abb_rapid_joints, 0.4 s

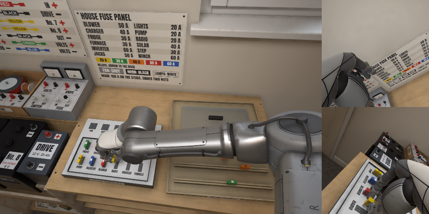R joints 65 43 -88 109 68 -32 -1, 549 2 97, 1 4 -100, 11 99 4, 2, tips 17 39 134, 26 59 135, 7 57 136, -11 47 60. L joints 98 41 -48 93 69 -105 66, 688 70 619, 0 0 -100, -100 0 0, 104, tips 9 10 133, 25 -112 135, 7 -113 135, -11 -113 131. Torso joints 835. Base. Camera 257 -187 711, 65 4 -76, 2 -100 -3
T_ROB_R: MoveAbsJ [65.3,43.0,-88.2,109.4,68.2,-32.3,-1.0], vmax, fine, tool0;
T_ROB_R: g_MoveTo 2.2;
T_ROB_R: Set_thumb [16.7,39.4,134.1];
T_ROB_R: Set_index [25.8,58.6,135.2];
T_ROB_R: Set_middle [6.7,57.2,136.2];
T_ROB_R: Set_ring [-10.6,46.5,60.5];
T_ROB_L: MoveAbsJ [97.8,41.2,-48.3,93.4,69.2,-105.5,65.6], vmax, fine, tool0;
T_ROB_L: g_MoveTo 103.7;
T_ROB_L: Set_thumb [8.8,9.9,133.1];
T_ROB_L: Set_index [24.9,-112.5,134.8];
T_ROB_L: Set_middle [6.5,-112.6,135.3];
T_ROB_L: Set_ring [-11.3,-113.2,131.3];
Set_torso [835.0];
Set_base [0.0,0.0,0.0];

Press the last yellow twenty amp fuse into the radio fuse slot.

T_ROB_R: MoveAbsJ [65.0,41.7,-90.1,107.0,69.4,-29.1,-3.8], vmax, fine, tool0;
T_ROB_R: g_MoveTo 0.0;
T_ROB_R: Set_thumb [15.7,56.3,128.4];
T_ROB_R: Set_index [23.4,51.3,132.5];
T_ROB_R: Set_middle [5.6,48.3,130.9];
T_ROB_R: Set_ring [-10.6,46.6,60.5];
T_ROB_L: MoveAbsJ [97.9,41.2,-48.3,93.3,69.3,-105.5,65.5], vmax, fine, tool0;
Set_torso [833.6];
Set_base [0.0,0.2,0.0];
